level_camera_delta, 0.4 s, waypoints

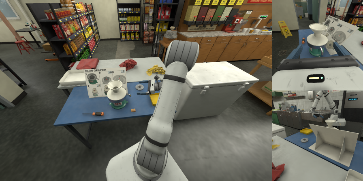R 29 501 568, -95 25 21, 17 -15 97, 110. Camera 1558, 0 68 73, 100 0 0

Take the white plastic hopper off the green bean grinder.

R349551525484526507500
